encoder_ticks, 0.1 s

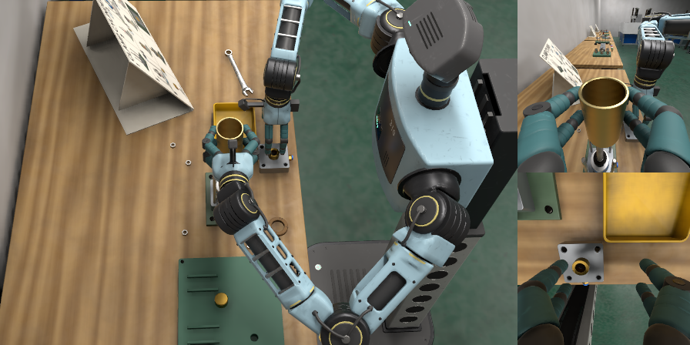R joints 89 60 -102 136 -99 82 -13, 333 -174 76, 0 0 -100, 0 -100 0, 92, tips 18 -54 131, 19 54 131, -19 54 131, -19 -54 131. L joints 45 39 -41 110 -70 54 -134, 450 -23 271, 2 -97 -24, -100 -2 0, 50, tips 19 33 131, 19 -33 131, -19 -33 131, -19 34 131. Torso joints 745. Base. Camera 497 816 1447, -7 -54 -84, -100 6 5
3065,2730,890,3592,918,2976,1896,92,18,-54,131,19,54,131,-19,54,131,-19,-54,131,2563,2488,1579,3305,1253,2661,521,50,19,33,131,19,-33,131,-19,-33,131,-19,34,131,745,0,0,2048

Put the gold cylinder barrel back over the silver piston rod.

3065,2730,890,3593,918,2975,1897,92,18,-54,131,19,54,131,-19,54,131,-19,-54,131,2574,2474,1579,3275,1264,2681,499,35,18,16,128,19,-8,124,-19,-8,125,-19,8,124,745,0,0,2048
